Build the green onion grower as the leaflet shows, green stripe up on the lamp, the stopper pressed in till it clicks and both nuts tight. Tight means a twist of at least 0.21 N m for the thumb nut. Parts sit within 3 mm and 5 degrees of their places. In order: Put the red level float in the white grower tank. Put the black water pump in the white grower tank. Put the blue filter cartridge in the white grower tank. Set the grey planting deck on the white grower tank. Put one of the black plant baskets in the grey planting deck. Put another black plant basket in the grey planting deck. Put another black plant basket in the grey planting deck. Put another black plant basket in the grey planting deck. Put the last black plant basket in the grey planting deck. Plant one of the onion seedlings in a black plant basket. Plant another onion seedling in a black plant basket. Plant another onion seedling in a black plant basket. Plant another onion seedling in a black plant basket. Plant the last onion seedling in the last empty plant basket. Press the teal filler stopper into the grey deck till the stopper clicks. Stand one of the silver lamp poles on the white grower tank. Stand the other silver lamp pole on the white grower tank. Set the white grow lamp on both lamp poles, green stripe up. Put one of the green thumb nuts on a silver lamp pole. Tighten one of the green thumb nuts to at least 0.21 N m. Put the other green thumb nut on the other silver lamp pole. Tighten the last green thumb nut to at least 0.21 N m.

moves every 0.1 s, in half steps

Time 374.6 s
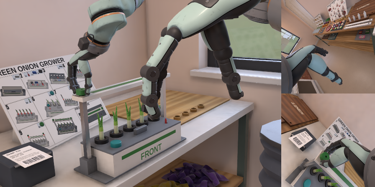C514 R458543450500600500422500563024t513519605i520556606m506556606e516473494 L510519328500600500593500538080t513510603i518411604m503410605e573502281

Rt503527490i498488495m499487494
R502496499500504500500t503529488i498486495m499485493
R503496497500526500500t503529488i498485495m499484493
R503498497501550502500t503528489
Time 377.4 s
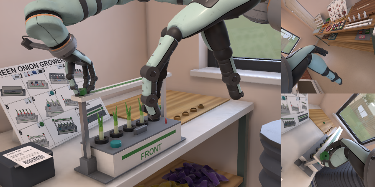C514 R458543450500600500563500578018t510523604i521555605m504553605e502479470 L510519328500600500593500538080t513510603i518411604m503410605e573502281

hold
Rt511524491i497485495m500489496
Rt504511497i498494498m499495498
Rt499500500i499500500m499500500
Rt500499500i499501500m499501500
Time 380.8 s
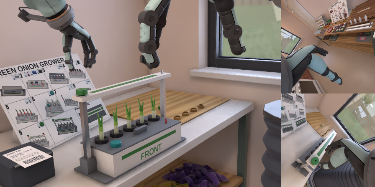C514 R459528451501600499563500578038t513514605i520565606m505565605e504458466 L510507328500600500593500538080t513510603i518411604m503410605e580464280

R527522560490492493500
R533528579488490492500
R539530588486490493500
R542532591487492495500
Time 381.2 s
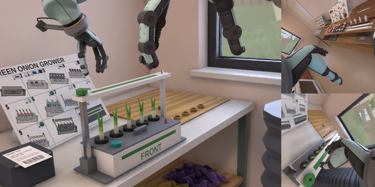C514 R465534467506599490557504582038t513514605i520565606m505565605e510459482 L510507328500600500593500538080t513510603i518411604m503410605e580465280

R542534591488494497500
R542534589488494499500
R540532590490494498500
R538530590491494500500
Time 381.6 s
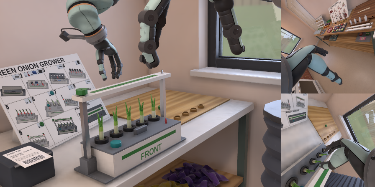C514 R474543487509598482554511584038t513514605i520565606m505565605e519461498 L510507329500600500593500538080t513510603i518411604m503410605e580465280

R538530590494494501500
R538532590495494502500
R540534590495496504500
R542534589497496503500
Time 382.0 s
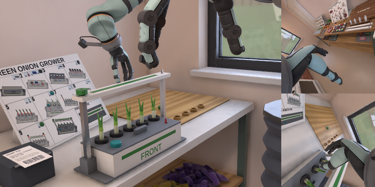C514 R482551507508597477550516585038t513514605i520565606m505565605e529464508 L510507329500600500593500538080t513510603i518411604m503410605e580465280

R543534588500494504500
R542532589501494506500
R542532589502494505500
R544532590505494507500
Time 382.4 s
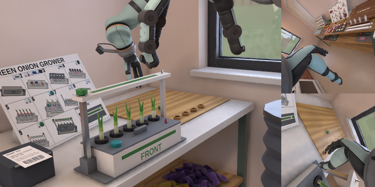C514 R491559527506597477545518587038t513514605i520565606m505565605e537465514 L510507329500600500593500538080t513510603i518411604m503410605e580465280

R544532590505492507500
R544530590506492508500
R544530585508490508500
R544532585511490506500
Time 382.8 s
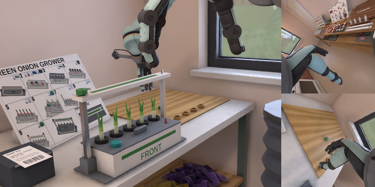C514 R500567547503598481539516591038t513514605i520565606m505565605e540467516 L510507329500600500593500538080t513510603i518411604m503410605e580465280

R543534588511488506500e501524506
R543536588511486506500
R541538587513486505500
R537538584515484504500
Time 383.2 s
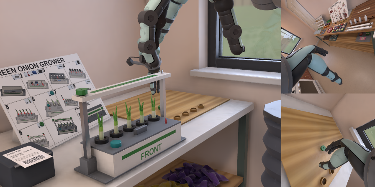C514 R509576567501599489529510595038t513514605i520565606m505565605e539474517 L510507329500600500593500538080t513510603i518411604m503410605e580465280

R536538576514484502500
R531538565514484502500
R521532543512488501500
R512526521507492501500
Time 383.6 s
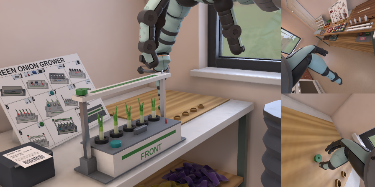C514 R516585582501600499518501598038t513514605i520565606m505565605e538485517 L510507329500600500593500538080t513510603i518411604m503410605e580465280

R504516505
R502504499
hold
hold
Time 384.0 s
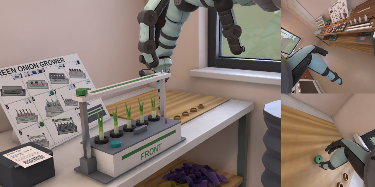C514 R516587583501600500516500599038t513514605i520565606m505565605e537488517 L510507328500600500593500538080t513510603i518411604m503410605e580465280

R502510499
R502524499
R502532499502500499500
R502530499
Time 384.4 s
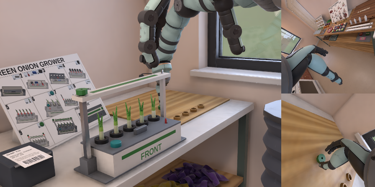C514 R516592583501600500516499599038t513514605i520565606m505565605e537494516 L510507329500600500593500538080t513510603i518411604m503410605e580465280

R502522499
R504512498
R504504498
hold
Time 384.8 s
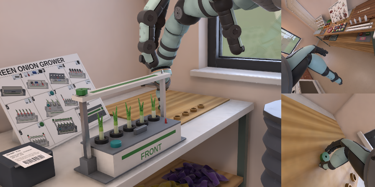C514 R516596583501600501516499599038t513514605i520565606m505565605e537498515 L510507329500600500593500538080t513510603i518411604m503410605e580465280

hold
Rt500503500i500497500m500498501
Rt500505500i500495500m500496501
Rt500505500i500494500m500495500
Rt500505500i500494500m500494500
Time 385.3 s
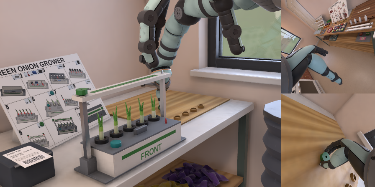C514 R516596583501600501516499599030t513518605i520560606m505561606e537498515 L510507329500600500593500538080t513510603i518411604m503410605e580465280

Rt500505500i500494500m500494500
Rt500505500i500494500m500495500
R504492498t500500499i500499500m500494500
R502476499t500505499i499497499m500498499
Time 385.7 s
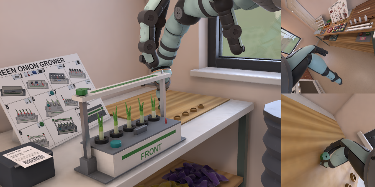C514 R516596583501600501516499599024t513519605i520556606m505556606e537498515 L510507329500600500593500538080t513510603i518411604m503410605e580465280

R501454497t501510497i499496498m500497498
R505434498t501516496i499494498m500496497
R508418499m500495498
R506406499t501513497
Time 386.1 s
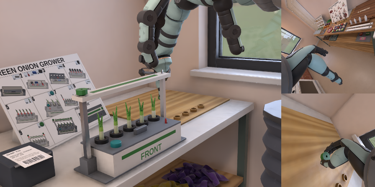C514 R516583583501600501516499599022t513521604i520556605m505556605e538484517 L510507329500600500592500538080t513510603i518411604m503410605e580465280

R504404498
R503412497m500494498
R502424495
R502446495
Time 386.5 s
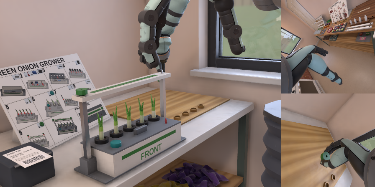C514 R516564583501600501516499599022t513521604i520556605m506556605e546468519 L510507328500600500593500538080t513510603i518411604m503410605e580465280

R501466497
R501482497
hold
hold
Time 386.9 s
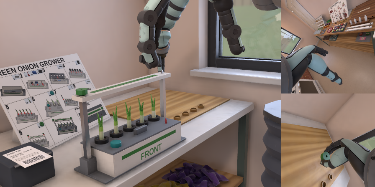C514 R516561583501600501516499599022t513521604i520556605m506556605e549465520 L510507329500600500593500538080t513510603i518411604m503410605e580465280

hold
B499500499
B493498489
B482495472
B472493457
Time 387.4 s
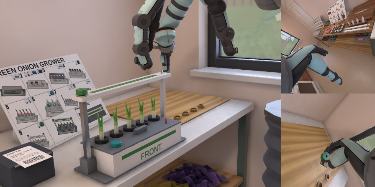C514 R525560587502600501520498598022t513521604i520556605m506556605e557465524 L508508333500600501594499534080t513510603i518411604m503410605e578465283

B467492450
R514500507499500503500 B469492454
R504496500 B478493467
B490497484
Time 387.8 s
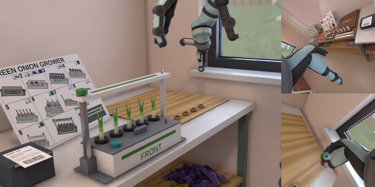C514 R565561607500600500533500594022t513521604i520556605m506556605e585465537 L516505358499600499598501521080t513510603i518411604m503410605e574465295

hold
hold
hold
hold
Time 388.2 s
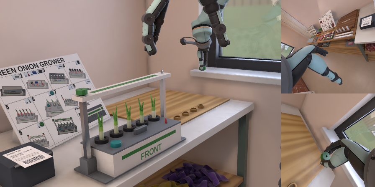C514 R563560604501600501533498594022t513521604i520556605m506556605e586465537 L511508355500600501598499521080t513510603i518411604m503410605e574465295

hold
hold
hold
hold
